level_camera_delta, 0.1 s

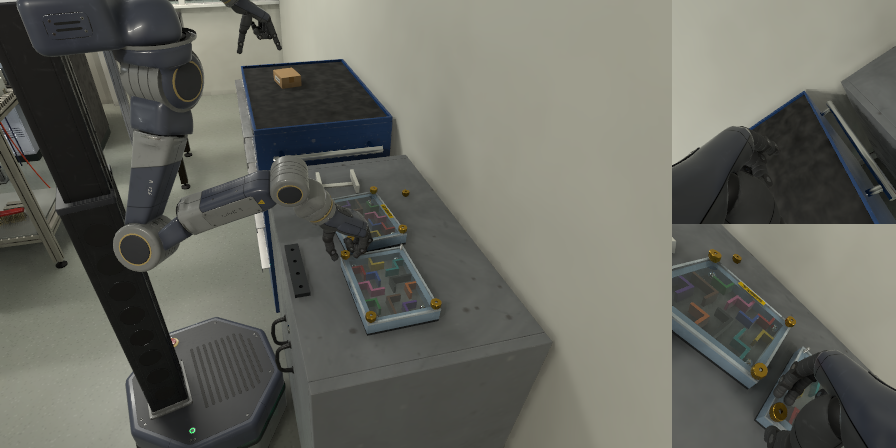R 19 592 691, 0 100 -1, 93 1 37, 30, tips 15 24 124, 24 69 125, 6 69 125, -10 41 66, -22 40 59. L -221 340 1309, 0 100 0, -94 0 -33, 71, tips 15 12 123, 15 -104 124, 6 -44 74, -10 -41 66, -21 -39 60. Base. Camera 643, 0 60 80, 100 0 0

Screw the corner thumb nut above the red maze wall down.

R500501501501464500501t500499500m500500500r500500500l500500500 L500500500500500500499t500500501i500498500m500500500r500500500l500500500 B500500500
